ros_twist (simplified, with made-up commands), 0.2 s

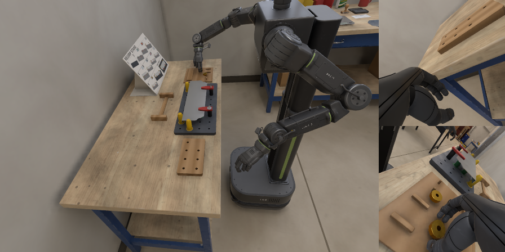R 442 -411 876, 0 0 -100, -1 100 0, 39, tips 13 13 104, 20 65 105, 5 65 105, -8 34 56, -18 33 50. L 193 423 849, 14 9 -99, -85 -50 -17, 22, tips 13 -22 104, 20 -57 105, 5 -57 105, -8 -34 55, -18 -33 50. Base. Camera 273 950 1593, 17 -72 -68, -99 -13 -11

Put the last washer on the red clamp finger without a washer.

right_twist: {linear: {x: 0.000, y: 0.000, z: 0.000}, angular: {x: 0.00, y: 0.00, z: 0.00}}
right_gripper: {position: 0.031}
right_thumb: {thumb_x: 0.000, thumb_y: 0.007, thumb_z: 0.000}
right_index: {index_x: 0.000, index_y: -0.011, index_z: 0.000}
right_middle: {middle_x: 0.000, middle_y: -0.012, middle_z: 0.000}
right_ring: {ring_x: 0.000, ring_y: 0.000, ring_z: 0.000}
right_little: {little_x: 0.000, little_y: 0.000, little_z: 0.000}
left_twist: {linear: {x: 0.000, y: 0.000, z: 0.000}, angular: {x: 0.00, y: 0.00, z: 0.00}}
left_gripper: {position: 0.022}
left_thumb: {thumb_x: 0.000, thumb_y: 0.000, thumb_z: 0.000}
left_index: {index_x: 0.000, index_y: 0.000, index_z: 0.000}
left_middle: {middle_x: 0.000, middle_y: 0.000, middle_z: 0.000}
left_ring: {ring_x: 0.000, ring_y: 0.000, ring_z: 0.000}
left_little: {little_x: 0.000, little_y: 0.000, little_z: 0.000}
cmd_vel: {linear: {x: 0.000, y: 0.000}, angular: {z: 0.00}}
